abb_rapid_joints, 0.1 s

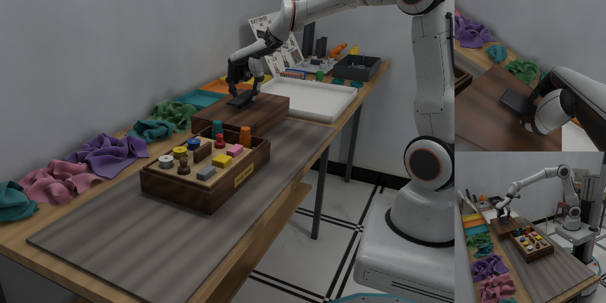R joints 32 12 97 16 44 -56, 640 -259 123, 3 -1 -100, 100 -7 3, 22, tips 21 37 177, 21 96 178, 9 64 89, -14 60 80, -31 59 73. Torso joints 355. Camera 150 904 536, 38 -81 -44, -90 -43 1
MoveAbsJ [31.6,12.3,97.4,16.0,44.5,-56.2], vmax, fine, tool0;
g_MoveTo 22.0;
Set_thumb [21.2,36.6,176.5];
Set_index [21.3,95.6,178.1];
Set_middle [9.4,64.3,89.1];
Set_ring [-14.2,60.3,79.7];
Set_little [-30.8,59.3,72.6];
Set_torso [354.9];

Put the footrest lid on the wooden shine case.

MoveAbsJ [31.7,12.1,96.7,15.3,45.4,-55.8], vmax, fine, tool0;
g_MoveTo 6.5;
Set_thumb [23.6,61.5,170.2];
Set_index [24.9,70.6,171.0];
Set_middle [9.4,64.4,89.0];
Set_ring [-14.6,60.4,79.7];
Set_little [-30.0,58.8,73.0];
